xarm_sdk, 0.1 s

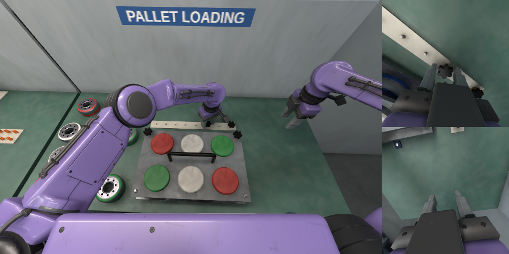R 459 -384 170, 0 0 -100, 100 -1 0, 48. L 539 -86 29, 0 0 -100, 47 -88 0, 44. Base. Head 0 57. Camera 120 0 647, 54 0 -84, 0 -100 0
right.set_servo_cartesian([459.4, -383.9, 170.2, 179.9, -0.1, 89.5])
right.set_gripper_position(432)
left.set_servo_cartesian([538.6, -85.8, 28.8, -179.8, -0.1, 28.0])
left.set_gripper_position(395)
base.move(0.0, 0.0, 0.0)
head.move(0.0, 57.2)

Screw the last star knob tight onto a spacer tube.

right.set_servo_cartesian([459.3, -383.7, 170.4, 179.9, -0.1, 89.5])
left.set_servo_cartesian([538.7, -86.0, 29.6, -179.9, -0.1, 28.0])
left.set_gripper_position(187)
